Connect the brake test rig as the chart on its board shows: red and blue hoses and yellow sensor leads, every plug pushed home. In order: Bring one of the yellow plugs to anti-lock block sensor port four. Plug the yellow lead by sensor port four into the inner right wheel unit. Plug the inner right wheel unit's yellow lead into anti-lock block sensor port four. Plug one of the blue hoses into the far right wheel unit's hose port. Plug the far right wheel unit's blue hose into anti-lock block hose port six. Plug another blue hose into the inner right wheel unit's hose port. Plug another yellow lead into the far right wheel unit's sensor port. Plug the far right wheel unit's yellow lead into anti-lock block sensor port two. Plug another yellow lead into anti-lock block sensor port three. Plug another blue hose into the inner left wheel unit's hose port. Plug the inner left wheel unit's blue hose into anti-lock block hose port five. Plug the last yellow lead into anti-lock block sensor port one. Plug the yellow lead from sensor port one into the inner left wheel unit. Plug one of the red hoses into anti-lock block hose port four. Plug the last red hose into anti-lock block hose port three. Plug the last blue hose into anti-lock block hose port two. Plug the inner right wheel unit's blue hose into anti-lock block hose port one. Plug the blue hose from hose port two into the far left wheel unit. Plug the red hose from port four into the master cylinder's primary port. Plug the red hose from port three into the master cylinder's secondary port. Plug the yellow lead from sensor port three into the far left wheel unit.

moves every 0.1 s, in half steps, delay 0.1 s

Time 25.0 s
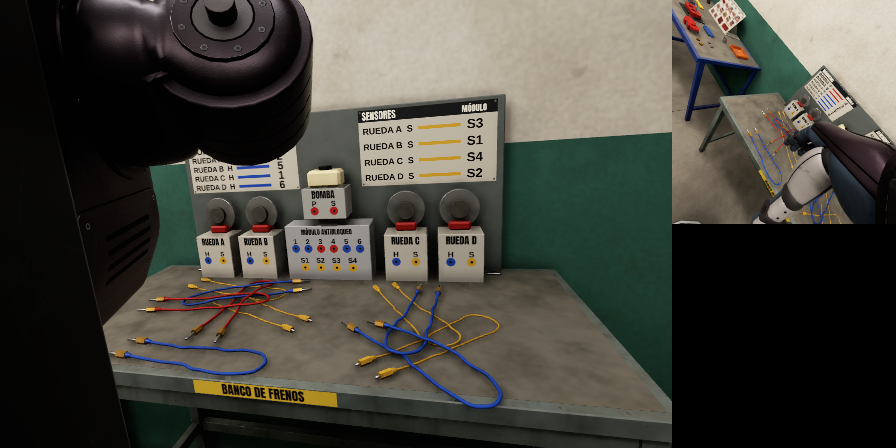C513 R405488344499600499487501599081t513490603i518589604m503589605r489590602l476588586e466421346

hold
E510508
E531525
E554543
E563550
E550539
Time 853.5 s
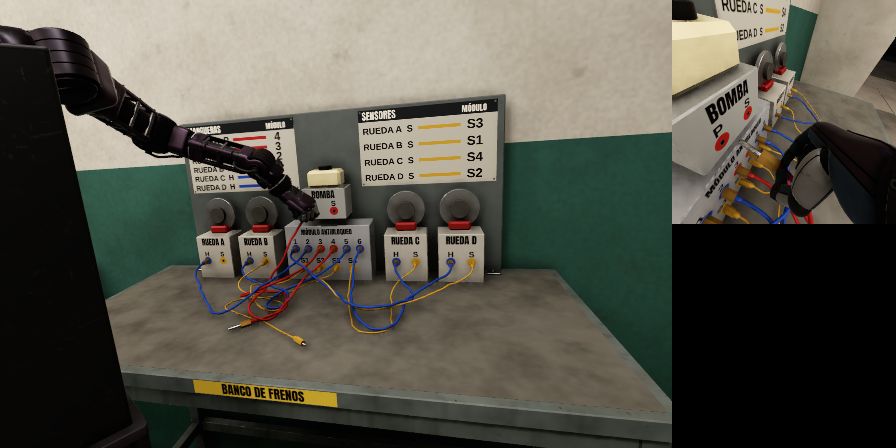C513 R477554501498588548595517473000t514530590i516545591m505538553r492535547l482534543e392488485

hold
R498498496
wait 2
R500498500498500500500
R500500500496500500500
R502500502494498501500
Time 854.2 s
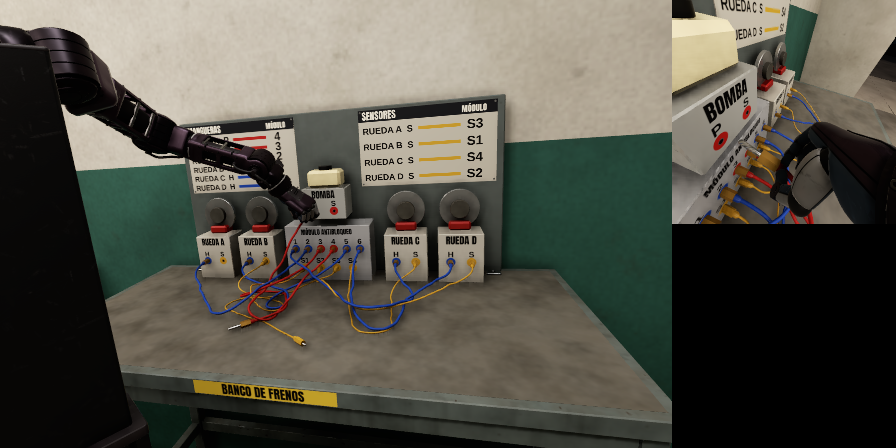C513 R477554501498588548595517472000t514530590i516545591m505538553r492535547l482534543e393488485

R500500504492498501500
R501500506490498501500
R501500506490498501500
R502498504492498499500
R502498504492496499500
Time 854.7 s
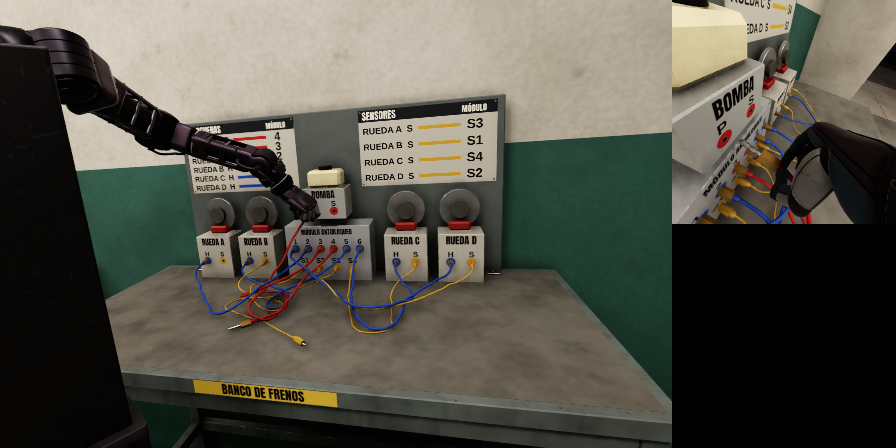C513 R478554503497591541595516473000t514530590i516545591m505538553r492535547l482534543e394486485

R502500504490496501500
R500500504490498501500
R500500502494498501500
R500498500496498500500
hold
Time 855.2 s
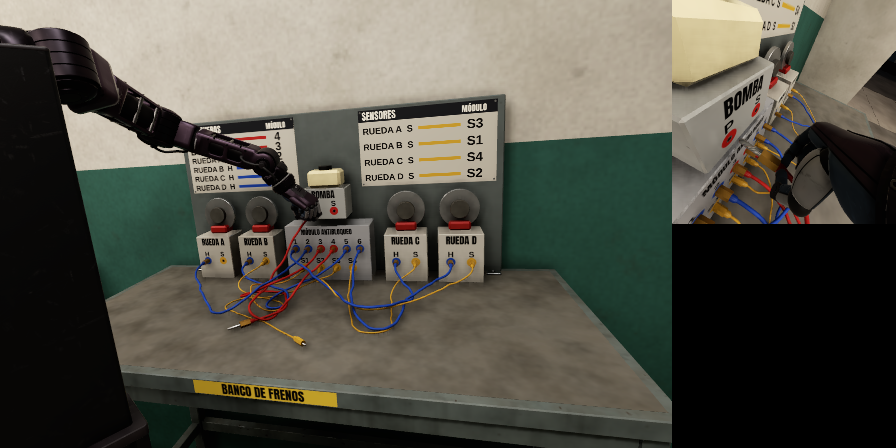C513 R479555504496594535595514474000t514530590i516545591m505538553r492535547l482534543e396485486

R498498498498500500500
hold
hold
hold
R498500500
R498502502
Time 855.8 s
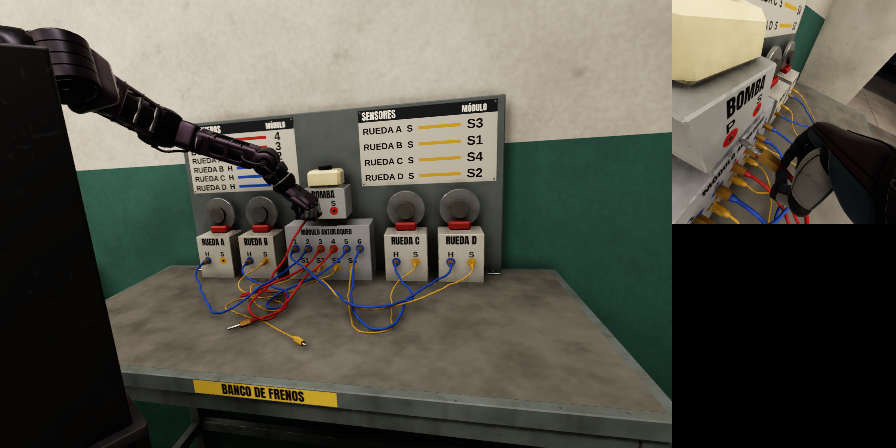C513 R479555504496594533596514474000t514530590i516545591m505538553r492535547l482534543e396485486

R498502502
R498502502
R498500502
R498500500
hold
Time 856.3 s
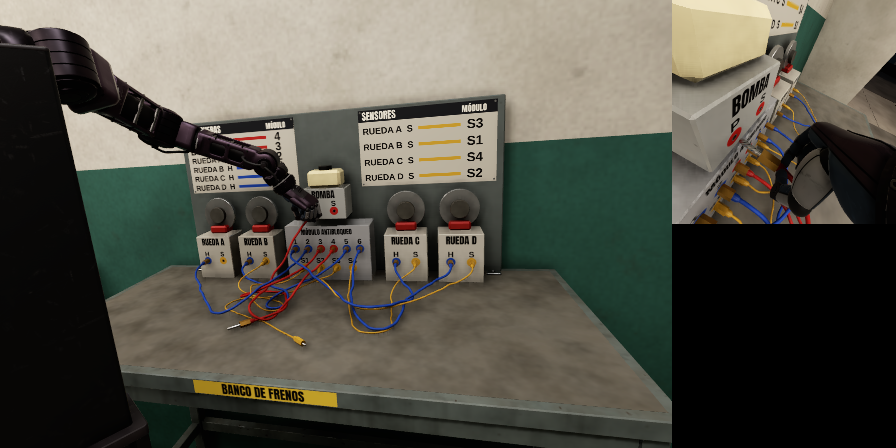C513 R478556505495594533596514474000t514530590i516545591m505538553r492535547l482534543e396485485

R498498498
hold
R498498498
hold
R498498498
hold
R498496500
R498496502
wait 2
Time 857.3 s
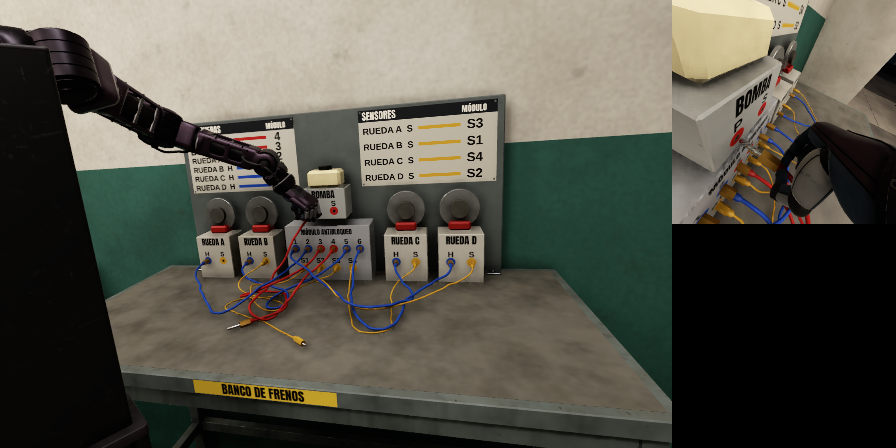C513 R478556506495594533596514474000t514530590i516545591m505538553r492535547l482534543e396485486

hold
R498496498
R500496500
hold
R500498500
R498498500
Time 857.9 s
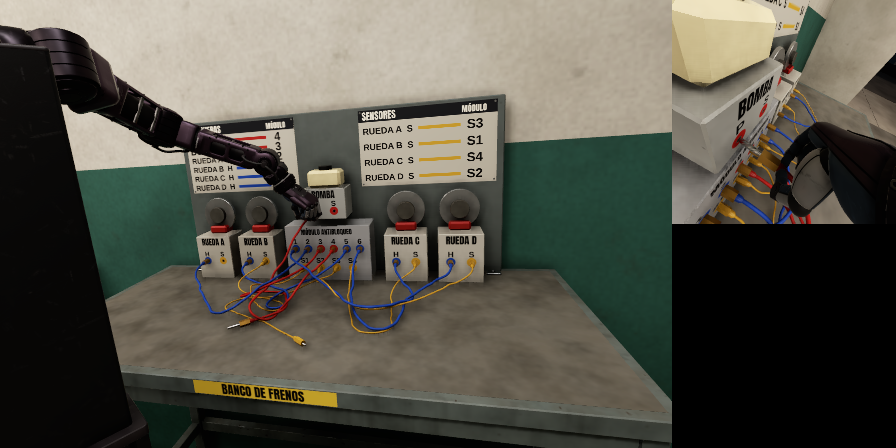C513 R478555506496594533596514474000t514530590i516545591m505538553r492535547l482534543e396485486

R498498500e508494501
R500498500
R500498500
R500498500
hold
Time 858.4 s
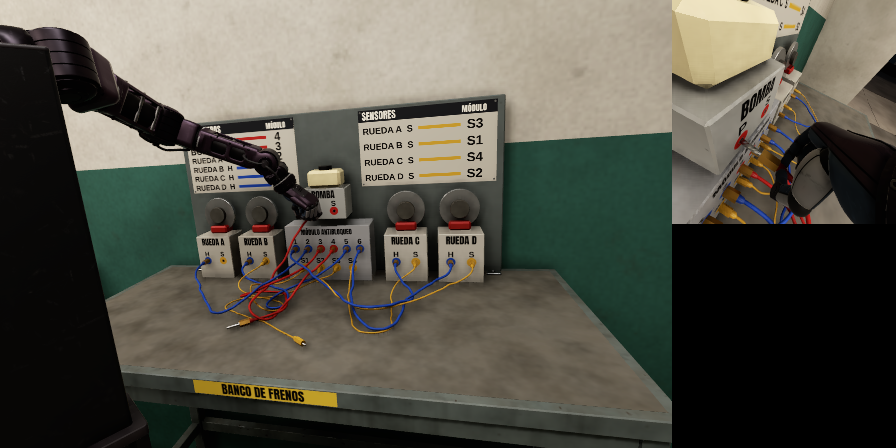C513 R479555507495594533596514474000t514530590i516545591m505538553r492535547l482534543e397484486

R500498500
R500498502
R500498502
hold
R500498500
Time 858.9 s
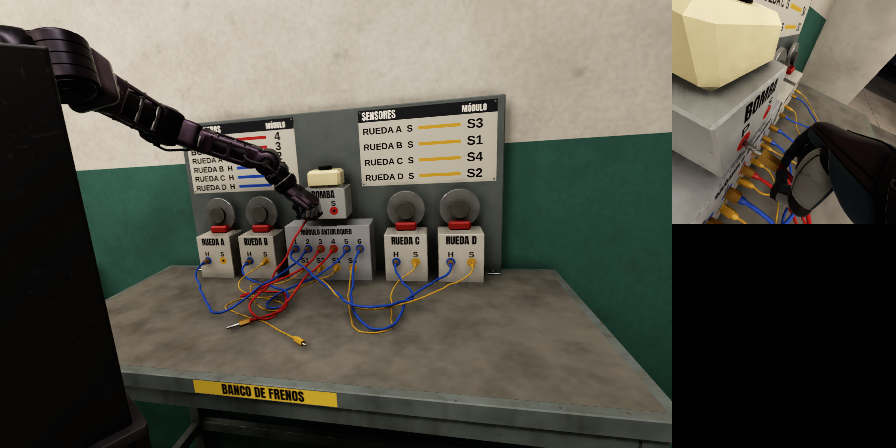C513 R479555508496594533596514474000t514530590i516545591m505538553r492535547l482534543e398484486

hold
hold
hold
R498498498502500500500
R500496500504500500500
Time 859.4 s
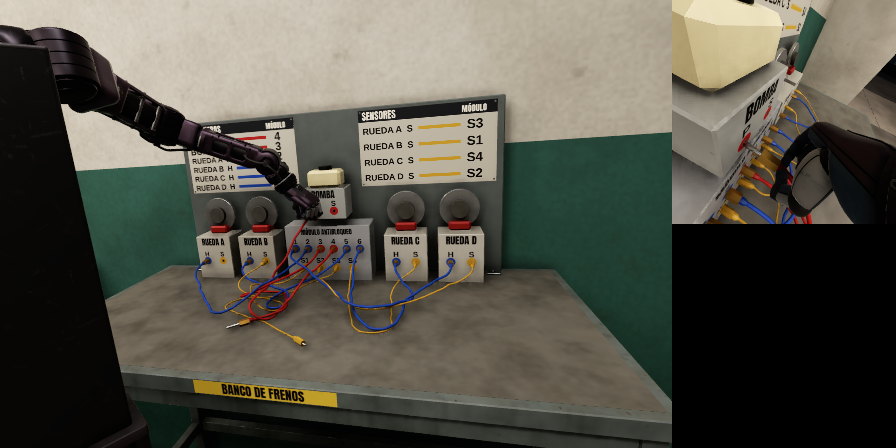C513 R479555508496594533596514474000t514530590i516545591m505538553r492535547l482534543e398484486

R500494500508500499500
R502494502510500501500
R500494502510500501500
R500494502510502501500
R500494504510502499500
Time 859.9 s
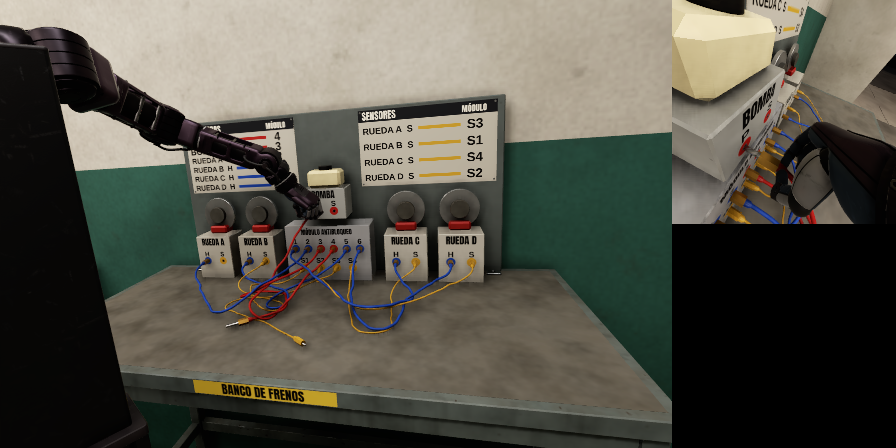C513 R479554509495592540595516475000t514530590i516546591m505538553r492535547l482534543e398484486

R500492504510500499500
R498500498498500500500
R498502498496500500500
hold
hold
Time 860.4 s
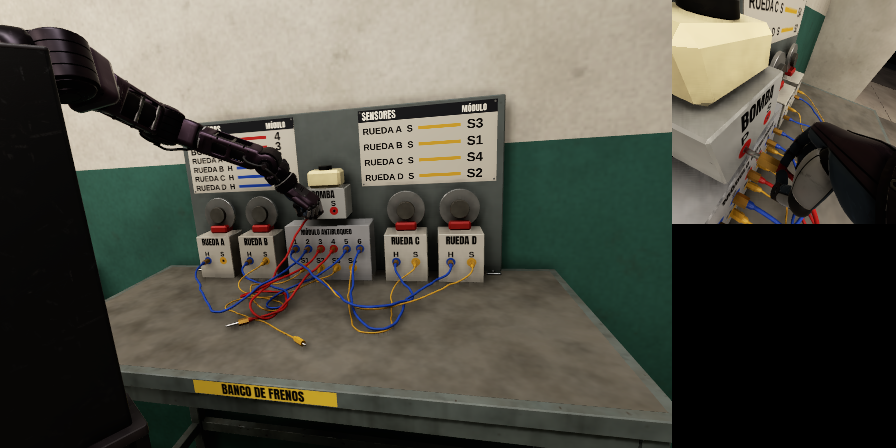C513 R479554509496591542595517474000t514529590i516546592m505538553r492535547l482534543e398484486

hold
hold
hold
R500498500
R500496502
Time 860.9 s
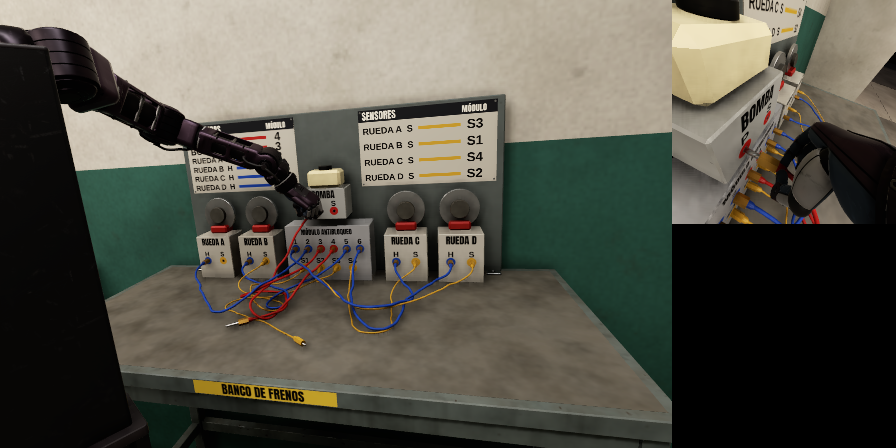C513 R479554509496591542595517475000t514529590i516546592m505538553r492535547l482534543e398484486

R500496504
R501496506
R501496506
hold
R498498504
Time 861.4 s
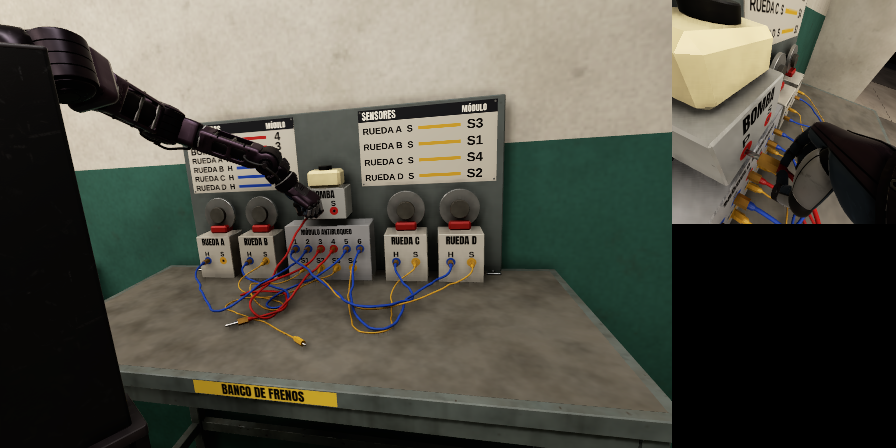C513 R480553510496591542595517474000t513530590i516546592m505538553r492535547l482534543e398484486

hold
hold
hold
R501500508t503516492i503486491r500501499l500501499
R501500512
hold
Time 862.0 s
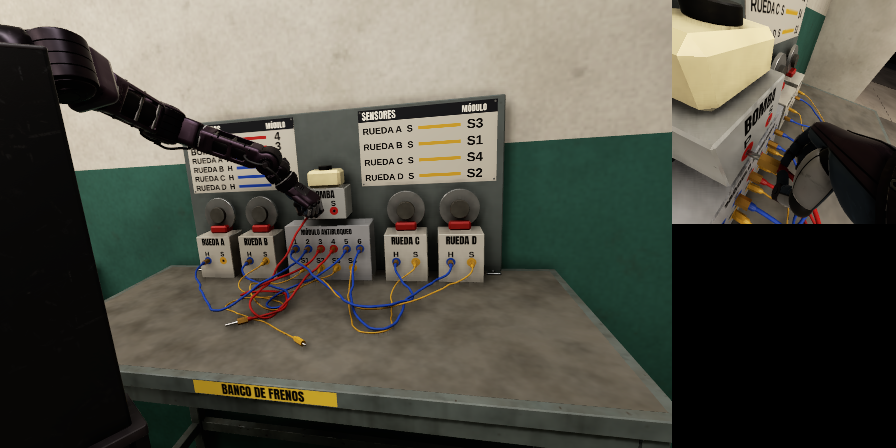C513 R480553510496591542595517474000t513530590i516546592m505538553r492535547l482535543e398483486

hold
hold
hold
hold
R499500510
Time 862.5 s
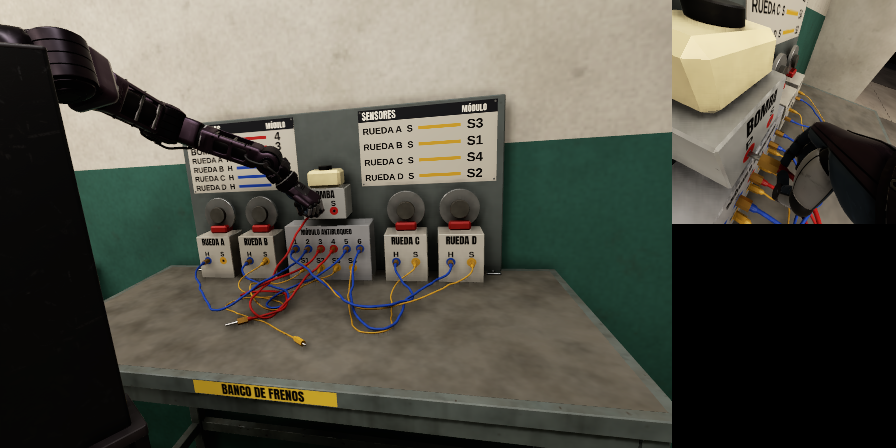C513 R480553510496591542595516474000t512530591i516546592m505538553r492536547l481535542e399483486

R499500514
R497500514
hold
hold
hold
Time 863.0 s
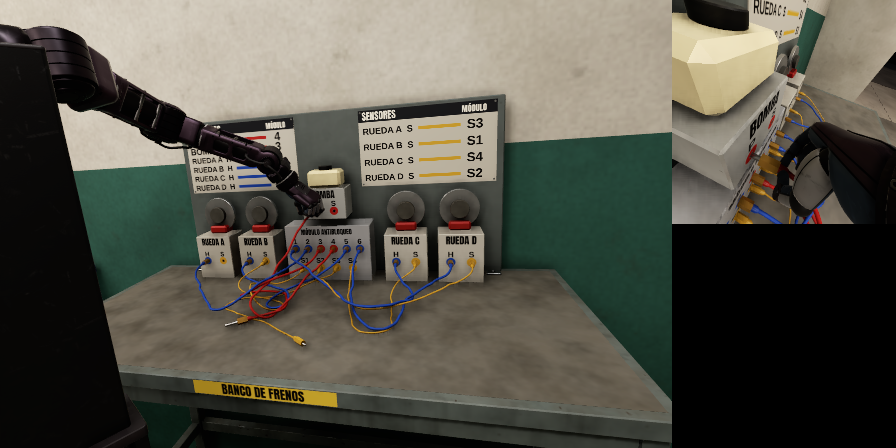C513 R480553511496591542595516474000t512530591i516546592m505538553r492536547l481535542e399483486

hold
R499500514
R500500518
hold
hold
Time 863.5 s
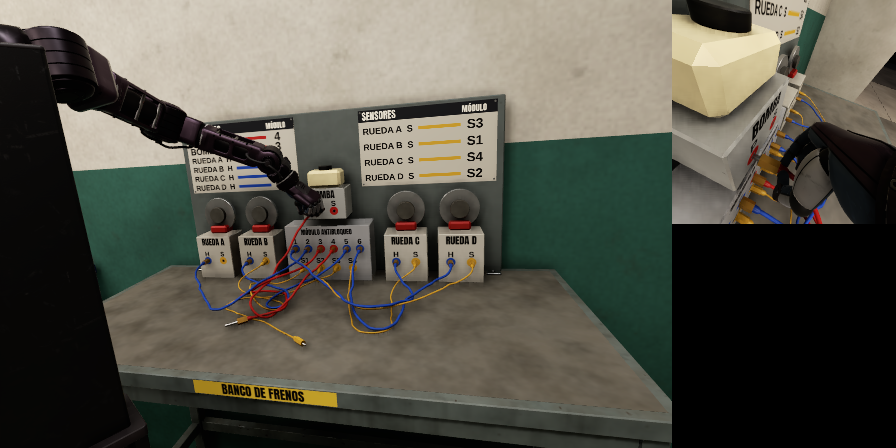C513 R480553512496591542595517474000t512530591i516546592m505538553r492536547l481535542e400483486

hold
hold
hold
R497500514
R498500518
hold
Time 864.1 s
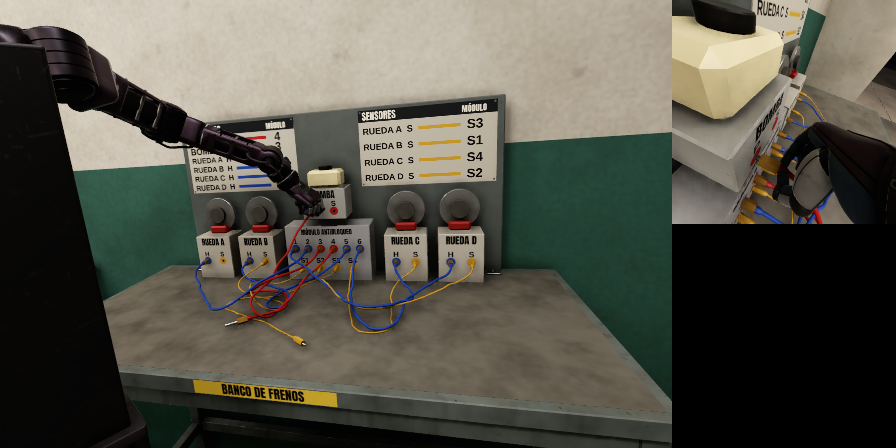C513 R481553513496591542595517474000t512530591i516546592m505538553r492536547l481535542e400483486

R497500512
hold
hold
hold
R497500512
R495498516
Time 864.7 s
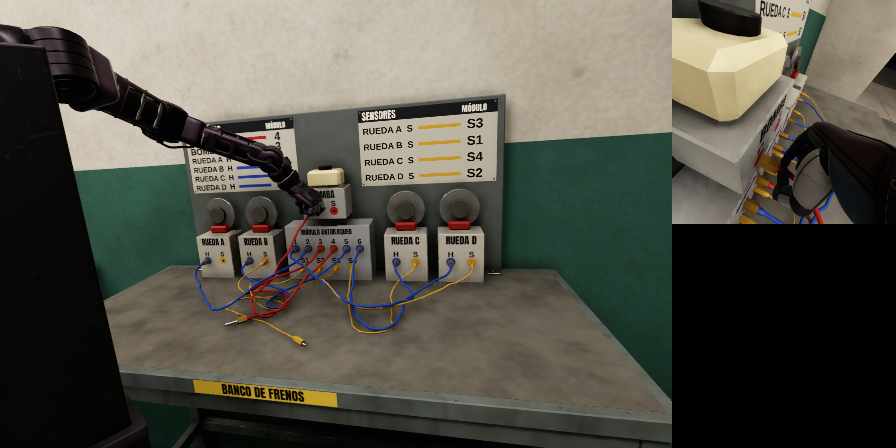C513 R481553514496591542595517474000t512530591i516546592m505538553r492536547l481535542e400483486

hold
hold
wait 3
R497500514
R497500516
hold
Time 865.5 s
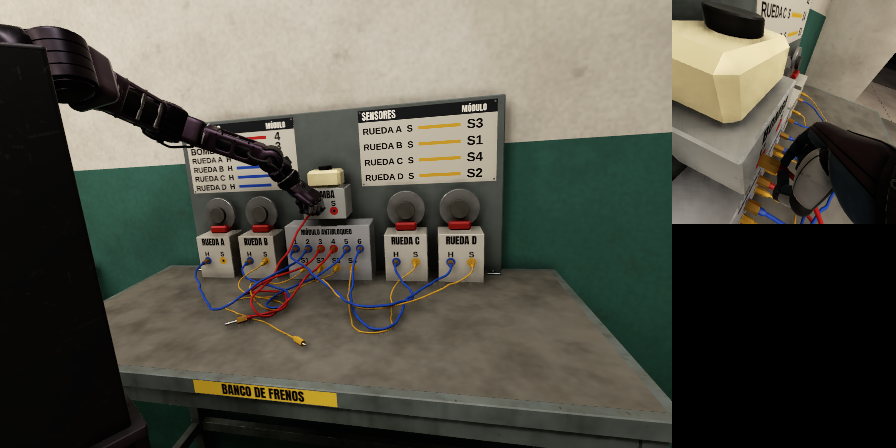C513 R481553514496591542595517474000t512530591i516546592m505538553r492536547l481535542e400483486

hold
hold
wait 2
R495500512
R495500508
R494502503
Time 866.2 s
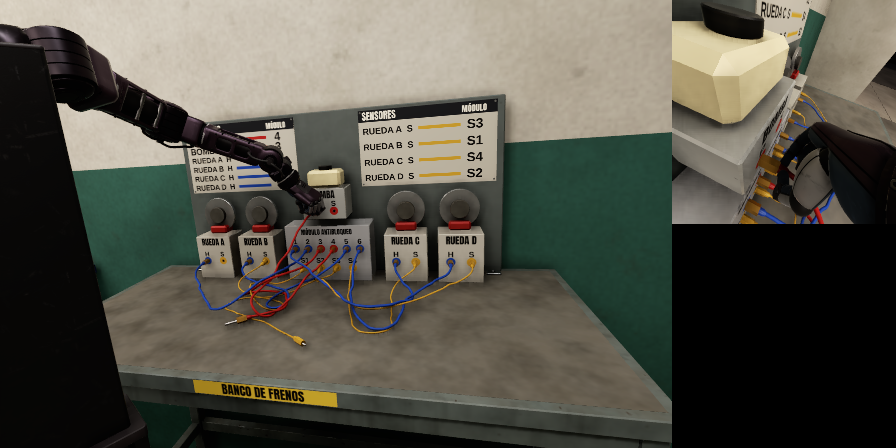C513 R481553514496591542595517474000t512530591i516546592m505538553r492536547l481535542e401483486

R494502499
R492502497
R492500495
R494500495t504516491i503485490r500501500
R494500495
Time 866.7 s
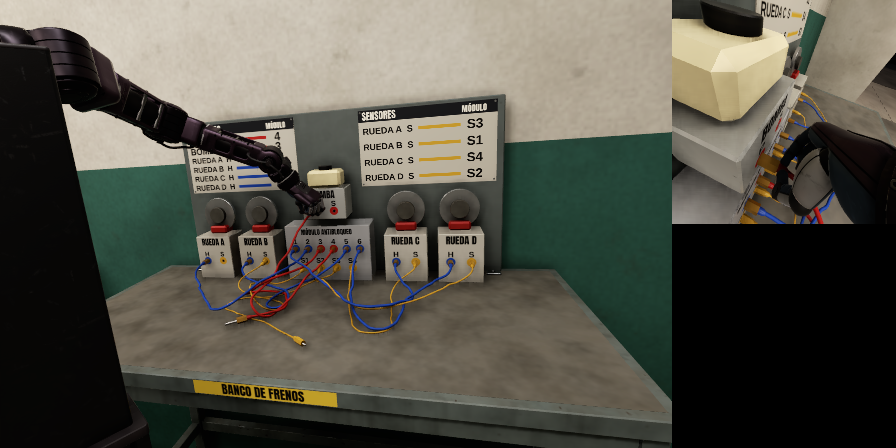C513 R481553514496591542595516474000t513530591i516546592m505538553r492536547l481535542e399483486

hold
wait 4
R496500496t503514491i503486491r500500501l500500501
Rt502507495i501495495m500499504r500500503
R496500498t501498499i500504499m500499507r500498506l501497504
Rt500495500i499508500m500499505r500498507l501498506
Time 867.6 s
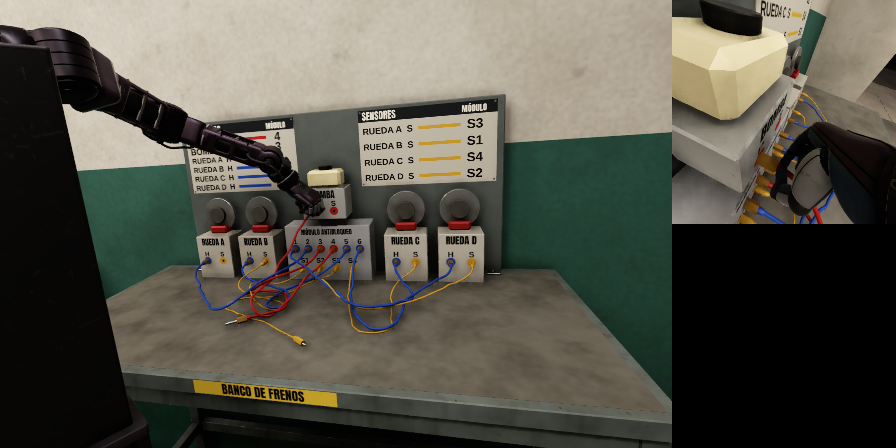C513 R480553514496591542595516475000t514530591i516547591m505537555r492536548l481535543e399483486

Rt500494500i499508500m500500503
Ri499506500m500500504r500499503l500500503
Rt500498500i499502500
Rr500500501l500500501
Ri500499500
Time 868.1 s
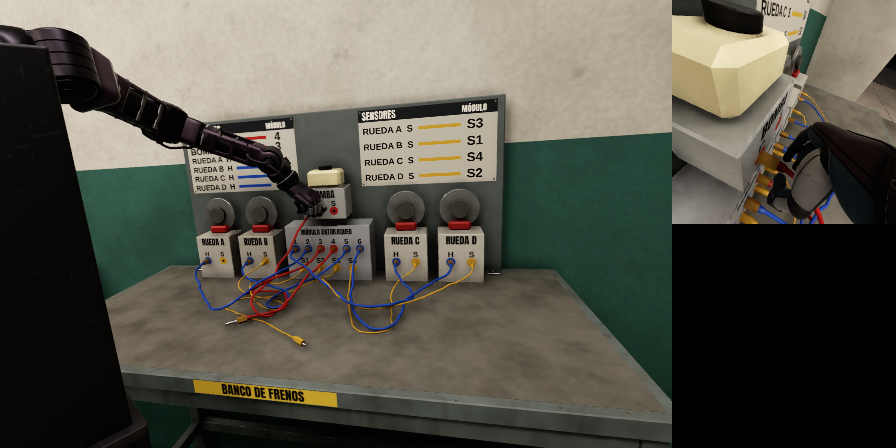C513 R480553514495591542595517475009t514524590i514555591m505536562r492534555l482533549e399483486

R497492492i500499500
R499480484t500501500
R498468472502496500500
R492458458504492498500
R487454447504486496500
R483452439505482494500
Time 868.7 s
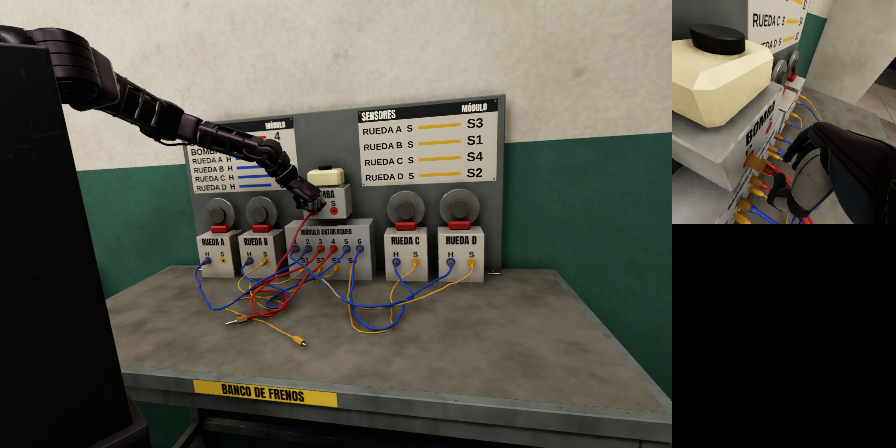C513 R480548509495590543596516477008t514525590i515554592m505536562r492534555l482533550e397481487

R480460435507478491500
R478472434507478491500
R478486434503478494500
R474500434500480498500
R470510436498480500500
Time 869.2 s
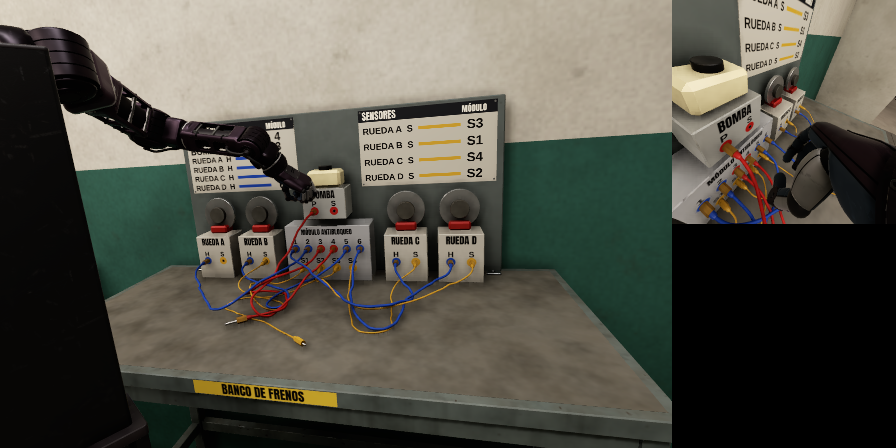C513 R475539493493588546599511495008t514525590i515554592m505536562r492534555l482533550e390487485

R468516434498480500500
R466522435498482500500
R464526435496482500500e509520491
R465526437496482500500e522500500
R467526441498480500500e539482509
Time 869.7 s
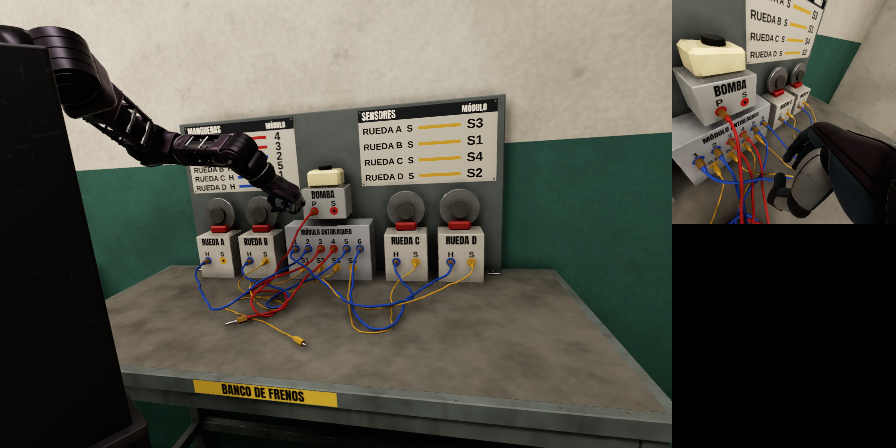C513 R467544477486589543599510511008t514525590i515554592m505536562r492534555l482533550e390495482

R469528444498478500500e574442520
R471532444498478498500e626396519
R471536446496478498500e664380498
R471542446496476500500e680400465
R471546446496474500500e679432429
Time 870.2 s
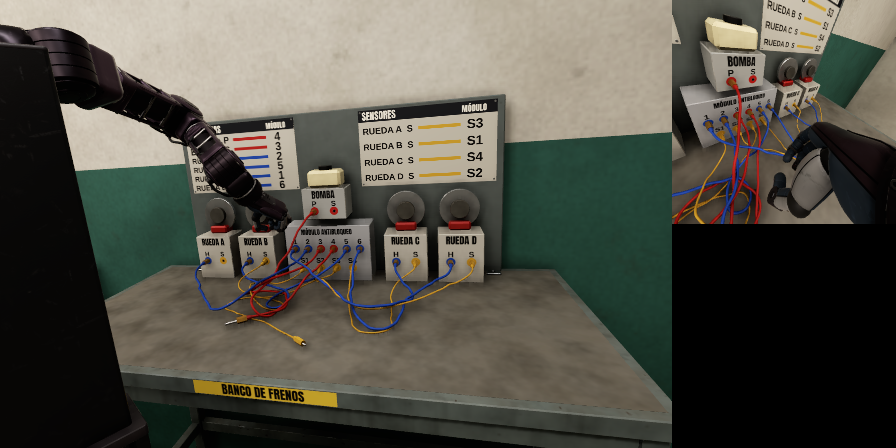C513 R460551464481590538596508528008t514525590i515554592m505536562r492534555l482533550e413478485

R472548448498476498500e666462404
R472546454498478498500e630488403
R477538464498482500500
R484522477498488500500
R489510491498494500500
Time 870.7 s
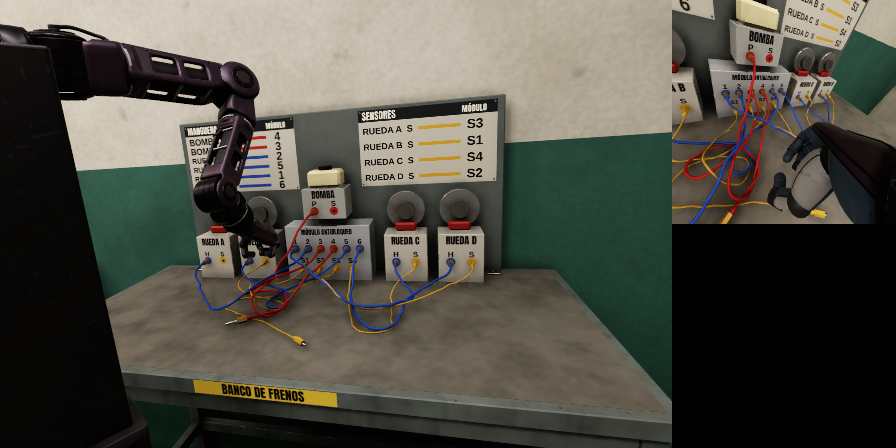C513 R454563452475591533589508545008t514525590i515554592m505536562r492534555l482533550e449470464

hold
hold
hold
R498502498500494500500t500496500i500503500
R496504498502488500500
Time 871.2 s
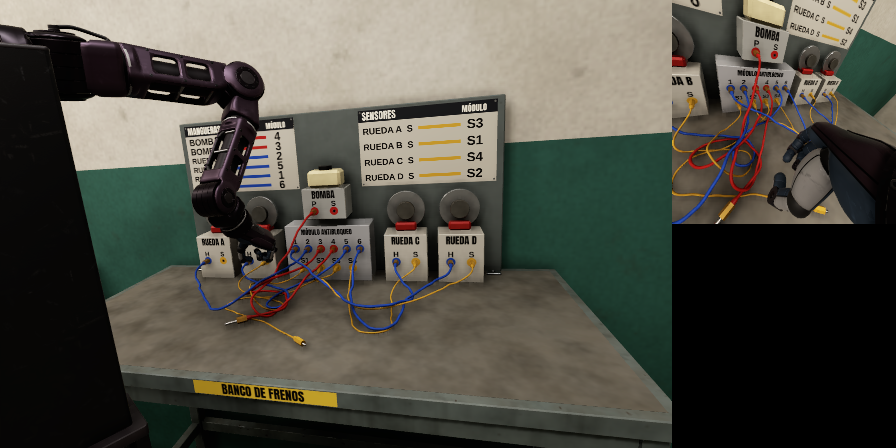C513 R453564451474591531587509548008t514525590i515554592m505536562r492534555l482533550e452470462

R496508498502480500500
R494512501502474498500e511508485
R494514503504470498500e509510485
R494514503504470500500e509512485
R492514505504470500500e507510487
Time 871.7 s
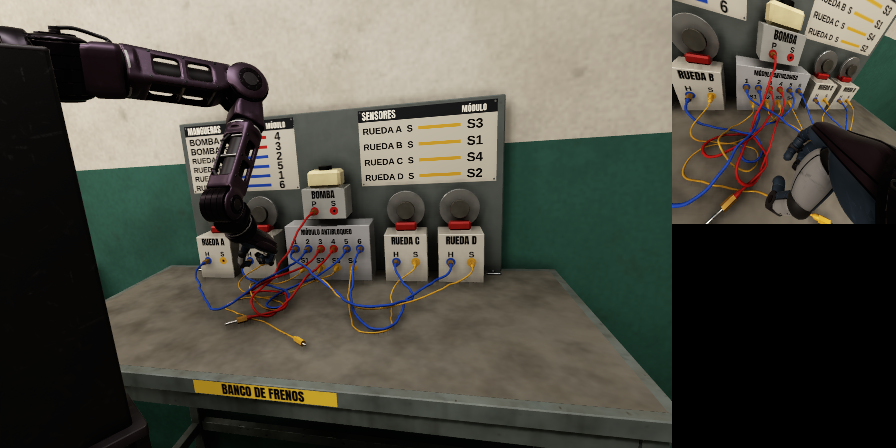C513 R452567451469591528577507563013t514522590i515557592m505537562r492534555l482533550e454472458

R492516505504470498500e505512490
R492518505504470498500
R492518505502470500500
R492518505502470500500
R492518505504470498500
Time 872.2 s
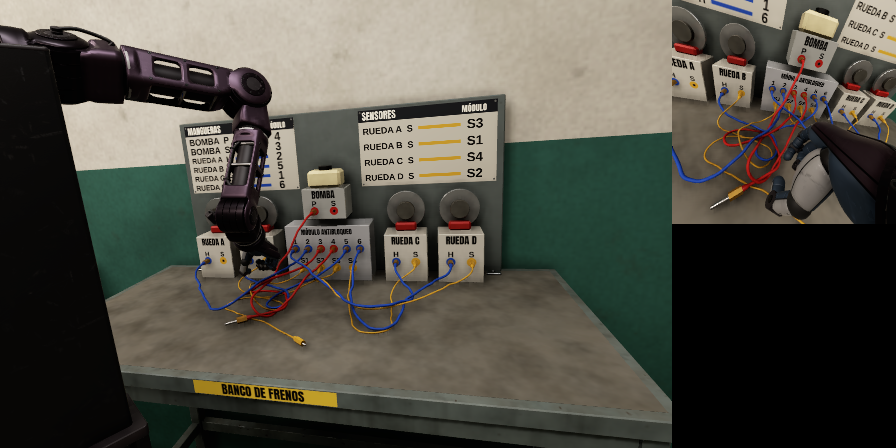C513 R451571452463590522558504581013t514521590i515557592m505537562r492534555l482533550e456475455

R490518505504470498500
R491520507504470498500
R491520507502470500500
R490520505502470500500
R491522507502470500500
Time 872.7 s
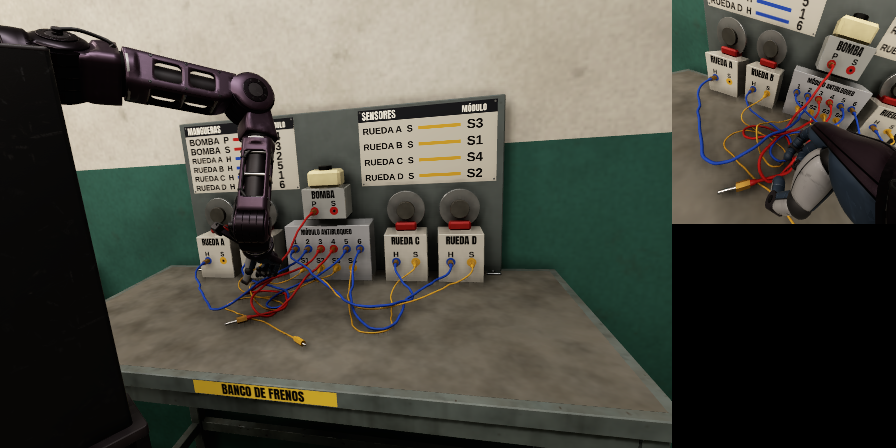C513 R449576454459590514535501594013t514521590i515557592m505537562r492534555l482533550e458478451

R491522509500470500500
R491524511500472500500e496518500
R491526511500470500500e494520499
R487528509500470500500
R487528509500470500500
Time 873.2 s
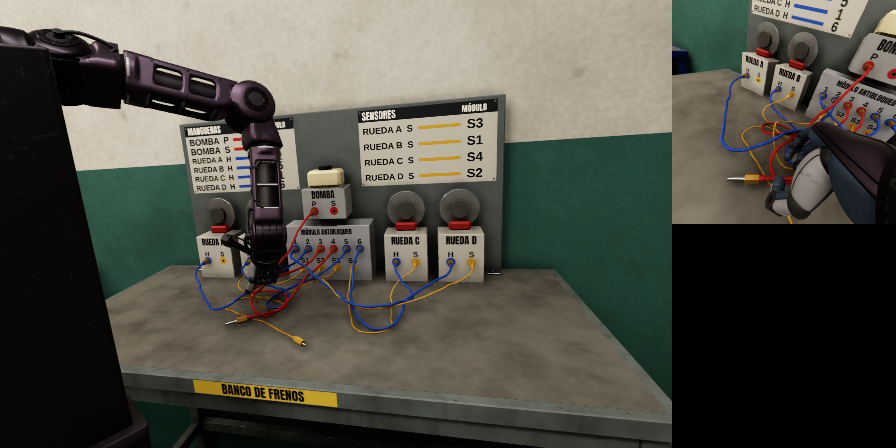C513 R448582456457590505512500599013t514521590i515557592m505537562r492534555l482533550e458482450

R489528509500470500500
R489528511498470500500
R489528511498470500500
R487528511500472500500
R489522509500476500500
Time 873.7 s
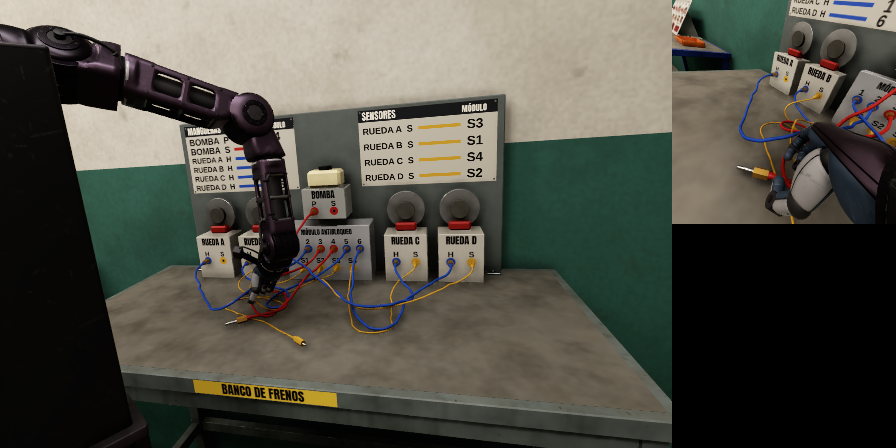C513 R445590458456590491483501598013t514521590i515557592m505537562r492534555l482533550e457488447

R491516507500482500500
R492508505
hold
hold
hold
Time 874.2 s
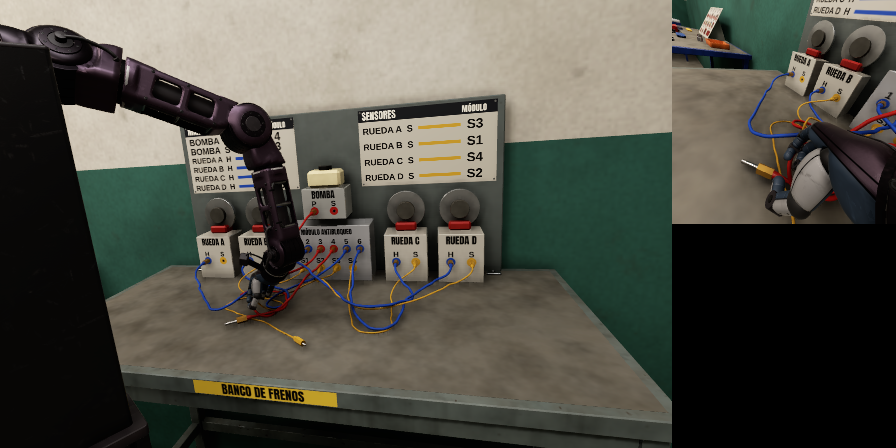C513 R444594460458590486470501595013t514521590i515557592m505537562r492534555l482533550e456492447

hold
hold
R496498502
hold
hold
hold
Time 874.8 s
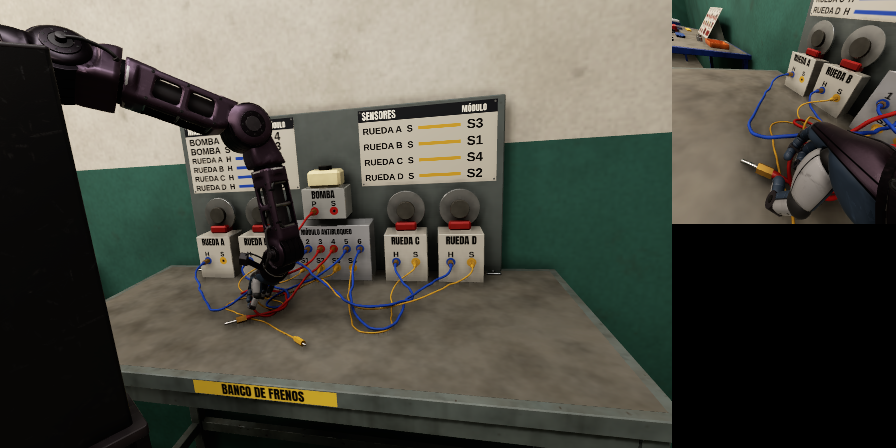C513 R444594460458590486470501595013t514521590i515557592m505537562r492534555l482533550e456492447

R496502500502498500500t500502500i500498500
R494506503504498502500t500505498i500495498m500500498r500500499l500500499
R494508503504498502500t500502499i500498499m500500499r500499500l500499500
R494508504504500502500t500500501i500500501m500500501l500500501
R494508504506498501500t500498501i500502501m500500501r500500501
R492510505506498501500
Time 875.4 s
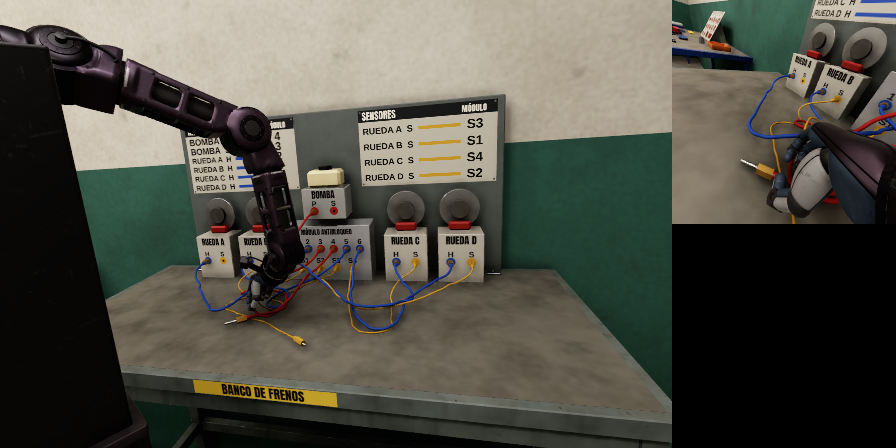C513 R443595461457589488469498595009t514524590i515555591m505536562r492533555l482533550e456494445

R492510505506498501500
R492508505
R492508503504498502500
R492510505506498501500
R492510505506498501500
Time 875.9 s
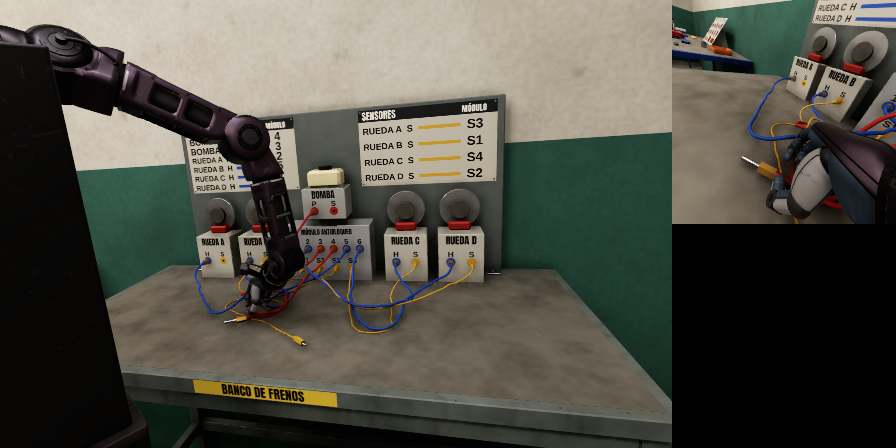C513 R442598462456589491468493594011t514523590i515556591m505536562r492534556l482533550e455498443

R492510505506500501500
R492510503506498501500
R492510501
R494510501
R496512498
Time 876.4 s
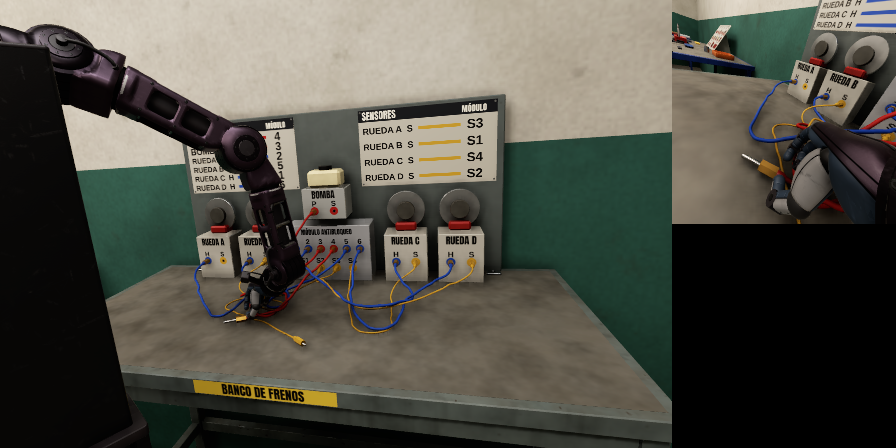C513 R441601463454589495466488593011t514523590i515556591m505537562r492534556l482533550e453502441

R496512498
R496496500
R496492498
hold
hold
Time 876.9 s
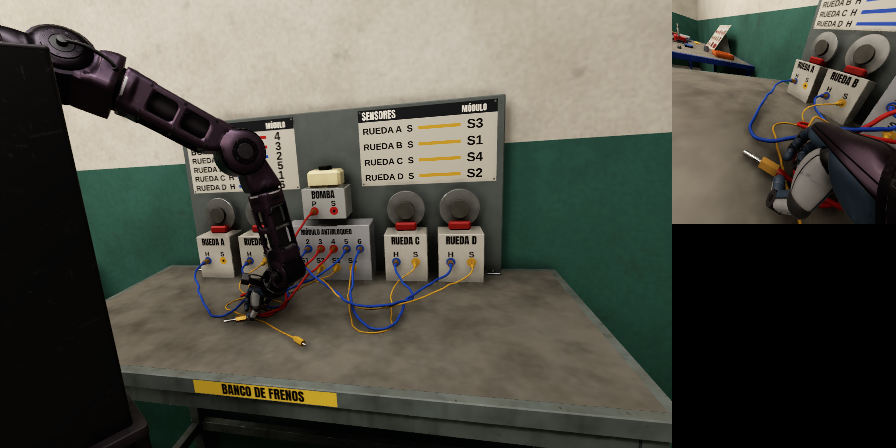C513 R441601463454589495466488593011t514523590i515556591m505537563r492534556l482533550e453503441

hold
hold
R496500498502502496500
R496500498501502492500
R496500498503504486500
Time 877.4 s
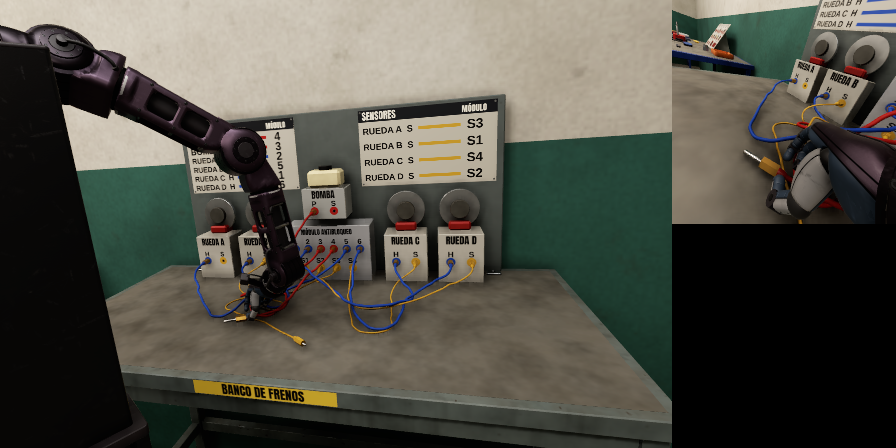C513 R441601463456589496467487594011t514523590i515556591m505537563r492534556l482533550e453503441

R496500500504504482500m499499499
R496500500504504480500
R498502498506504479500
R496502498506506481500
R496502498504506482500
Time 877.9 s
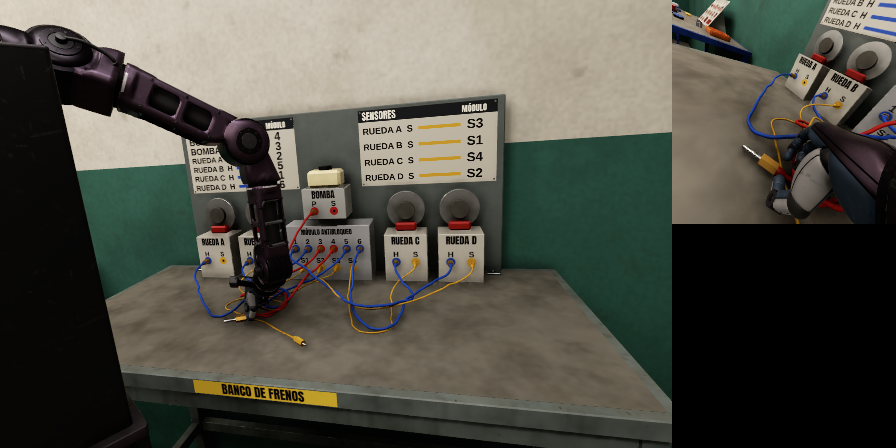C513 R441602463470595502469488594011t514523590i515556591m504536562r492534556l482533550e455499442

R494500501505504486500m501500500e497494512
R498500500503502488500i499499500e492498519
Re491500517
hold
hold
